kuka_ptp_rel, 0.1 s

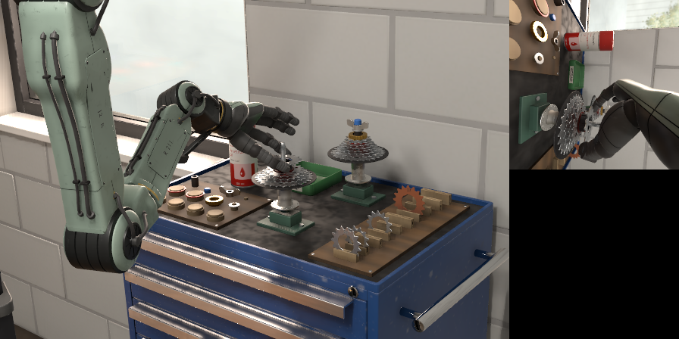R joints -44 -1 119 -33 -63 -29, 549 260 140, 68 -40 -61, 56 82 8, 100, tips 18 9 148, 27 95 150, 5 161 140, -19 155 133. Torso joints 820. Base. Camera -190 -1109 656, 42 85 -33, 89 -46 -5

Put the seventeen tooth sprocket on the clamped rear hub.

PTP_REL {A1 0.00, A2 -0.03, A3 -0.15, A4 -0.05, A5 0.15, A6 0.11}
GRIP(84.6)
